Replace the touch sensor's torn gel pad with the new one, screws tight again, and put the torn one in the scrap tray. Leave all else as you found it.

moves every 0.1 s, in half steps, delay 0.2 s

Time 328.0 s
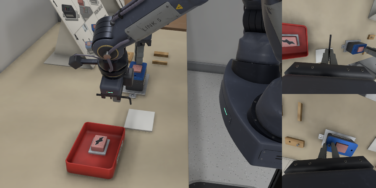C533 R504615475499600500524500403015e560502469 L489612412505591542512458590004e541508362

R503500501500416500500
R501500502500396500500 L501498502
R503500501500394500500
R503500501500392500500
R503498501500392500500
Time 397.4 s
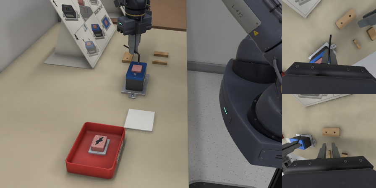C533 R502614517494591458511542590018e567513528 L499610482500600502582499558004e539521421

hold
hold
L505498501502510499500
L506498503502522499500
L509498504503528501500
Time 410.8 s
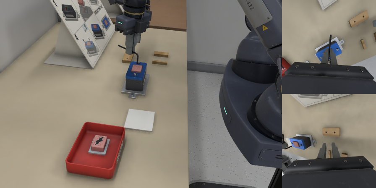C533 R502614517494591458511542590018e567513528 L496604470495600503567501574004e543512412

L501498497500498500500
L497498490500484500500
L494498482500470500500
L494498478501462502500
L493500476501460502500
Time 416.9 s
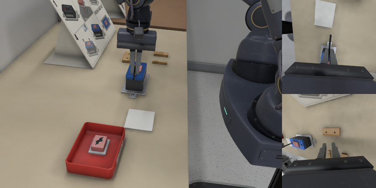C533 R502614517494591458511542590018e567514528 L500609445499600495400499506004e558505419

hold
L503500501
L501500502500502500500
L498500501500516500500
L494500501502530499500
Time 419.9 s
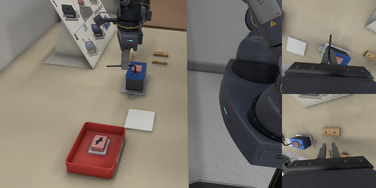C533 R502614517494591458511542590018e567513528 L492610453495600500487500599004e545509410

L504500511502538499500
L504500511502538499500
L506502510501538502500
L506502510501538502500
L508502509502538499500
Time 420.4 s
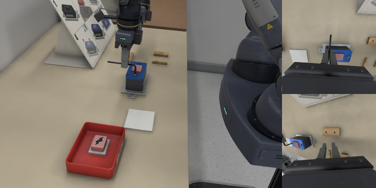C533 R502614517494591458511542590018e567513528 L492610456496600501522500598004e543510408

L509502511502538499500
L509500511502536499500
L509500511503538501500
L510500508503538501500
L510500508501538502500
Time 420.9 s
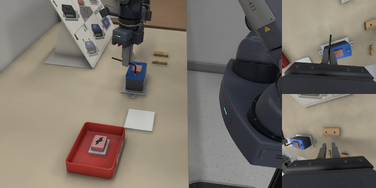C533 R502614517494591458511542590018e567513528 L494610459497600502554500584004e541511407

L509500507500534500500
L506500503502522499500
L503500501
hold
hold
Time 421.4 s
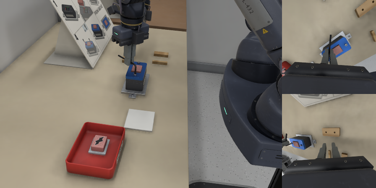C533 R502614517494591458511542590018e567513528 L496610461498600503577499564004e539512405

L504500502501510502500
L506500503501522502500
L508500505503528501500
L506500503503528501500
L506500503503528501500
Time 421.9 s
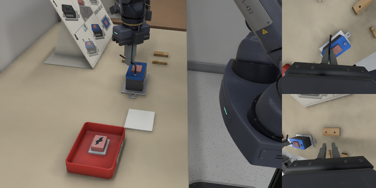C533 R502614517494591458511542590018e567513528 L496610461498600503582500557004e539512405

L506500503503526501500
L504498502502516499500
hold
L500498500
hold
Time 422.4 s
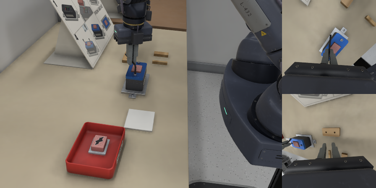C533 R502614517494591458511542590018e567513528 L498610462500600504593499537004e537513404

L500498500501502502500
L503500501501512502500
L507500500501522502500
L508500502503528501500
L510500501503526501500
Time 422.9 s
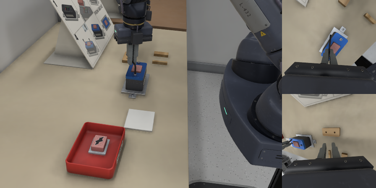C533 R502614517494591458511542590018e567513528 L498610462500600503595499531004e537513404

L507500500503516501500
hold
L503500501
hold
L503500501500502500500
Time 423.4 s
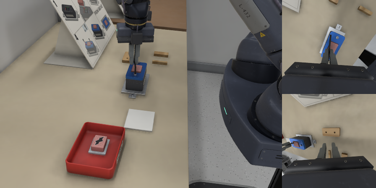C533 R502614517494591458511542590018e567513528 L499610463500600504599499517004e536513402

L505500501501512502500
L509498499503522501500
L511498498503528501500
L509498499502526499500
L506500499500516500500
L503500498500506500500
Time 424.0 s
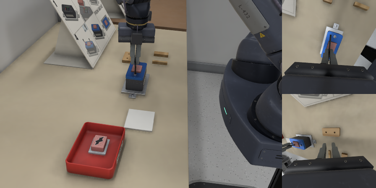C533 R502614517495591458511542590018e567513528 L501610463500600504600499503004e536513401

hold
hold
L506498499502512499500
L510498497500524500500
L510498497500528500500
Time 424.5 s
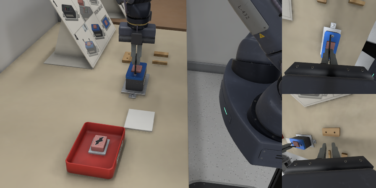C533 R502614517494591458511542590018e567513528 L501610463501600504600499496004e536513401

L510498497500528500500
L507498496500518500500
hold
hold
L505500497500512500500
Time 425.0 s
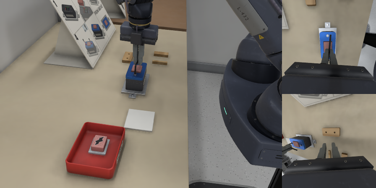C533 R502614517494591458511542590018e567513528 L503610463502600504597499476004e535514399

L507500496500524500500
L509500495500530500500
L509500495500528500500
L507500496500518500500
hold
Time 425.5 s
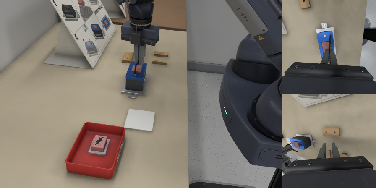C533 R502614517494591458511542590018e567513528 L504610462503600504593499463004e534514398

hold
L506500494498516501500
L509500495498528501500
L506500494500522500500
hold
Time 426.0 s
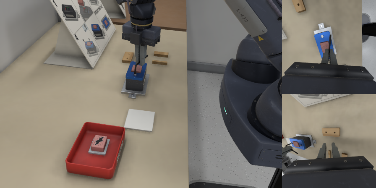C533 R502614517495591458511542590018e567513528 L505610462503600504588499453004e534514397

hold
L506500494498518501500
L508500493498530501500
L506500494500522500500
L502500496500510500500
